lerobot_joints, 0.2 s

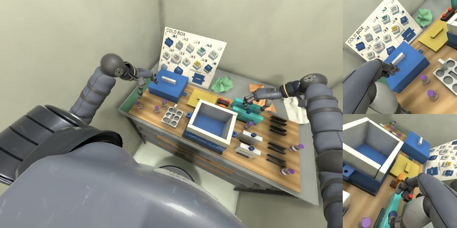R joints 59 24 -45 50 86 -90 -74, 606 -189 152, -13 0 -99, 0 100 0, 47, tips 15 15 124, 24 77 126, 6 78 125, -10 40 65, -22 39 59. L joints -2 42 11 134 45 -90 13, 421 318 225, 0 0 -100, -98 17 0, 96, tips 15 12 123, 21 -106 124, 4 -106 125, -13 -107 122, -28 -104 102. Torso joints 810. Base. Camera 110 30 685, 44 23 -87, 45 -89 0
{"right_j1.pos": 58.8, "right_j2.pos": 24.3, "right_j3.pos": -44.7, "right_j4.pos": 49.6, "right_j5.pos": 86.5, "right_j6.pos": -89.9, "right_j7.pos": -73.8, "right_grip.pos": 49, "right_thumb_x.pos": 14.8, "right_thumb_y.pos": 15.5, "right_thumb_z.pos": 124.2, "right_index_x.pos": 23.6, "right_index_y.pos": 77.4, "right_index_z.pos": 125.7, "right_middle_x.pos": 6.1, "right_middle_y.pos": 77.8, "right_middle_z.pos": 125.1, "right_ring_x.pos": -10.1, "right_ring_y.pos": 40.2, "right_ring_z.pos": 64.7, "right_little_x.pos": -21.7, "right_little_y.pos": 39.2, "right_little_z.pos": 58.5, "left_j1.pos": -1.9, "left_j2.pos": 42.5, "left_j3.pos": 11.3, "left_j4.pos": 133.7, "left_j5.pos": 45.3, "left_j6.pos": -89.9, "left_j7.pos": 13.2, "left_grip.pos": 100, "left_thumb_x.pos": 15.0, "left_thumb_y.pos": 12.0, "left_thumb_z.pos": 123.1, "left_index_x.pos": 21.1, "left_index_y.pos": -105.7, "left_index_z.pos": 124.2, "left_middle_x.pos": 4.0, "left_middle_y.pos": -106.2, "left_middle_z.pos": 125.3, "left_ring_x.pos": -12.6, "left_ring_y.pos": -106.9, "left_ring_z.pos": 121.5, "left_little_x.pos": -28.2, "left_little_y.pos": -104.4, "left_little_z.pos": 102.2, "t1.pos": 810.2, "forward.pos": 0.0, "left.pos": 0.0, "turn_left.pos": 0.0}

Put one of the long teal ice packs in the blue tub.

{"right_j1.pos": 61.1, "right_j2.pos": 20.3, "right_j3.pos": -45.4, "right_j4.pos": 37.9, "right_j5.pos": 85.6, "right_j6.pos": -89.3, "right_j7.pos": -81.2, "right_grip.pos": 49, "right_thumb_x.pos": 15.0, "right_thumb_y.pos": 15.0, "right_thumb_z.pos": 123.9, "right_index_x.pos": 23.6, "right_index_y.pos": 77.3, "right_index_z.pos": 125.7, "right_middle_x.pos": 6.0, "right_middle_y.pos": 77.8, "right_middle_z.pos": 125.0, "right_ring_x.pos": -10.2, "right_ring_y.pos": 40.2, "right_ring_z.pos": 65.5, "right_little_x.pos": -21.4, "right_little_y.pos": 39.2, "right_little_z.pos": 58.5, "left_j1.pos": -2.0, "left_j2.pos": 42.5, "left_j3.pos": 11.4, "left_j4.pos": 133.9, "left_j5.pos": 45.4, "left_j6.pos": -89.9, "left_j7.pos": 13.2, "left_grip.pos": 100, "left_thumb_x.pos": 15.0, "left_thumb_y.pos": 11.9, "left_thumb_z.pos": 123.1, "left_index_x.pos": 21.1, "left_index_y.pos": -105.6, "left_index_z.pos": 124.2, "left_middle_x.pos": 4.0, "left_middle_y.pos": -106.2, "left_middle_z.pos": 125.3, "left_ring_x.pos": -12.6, "left_ring_y.pos": -106.9, "left_ring_z.pos": 121.5, "left_little_x.pos": -28.2, "left_little_y.pos": -104.4, "left_little_z.pos": 102.2, "t1.pos": 810.2, "forward.pos": 0.1, "left.pos": 0.0, "turn_left.pos": 0.0}
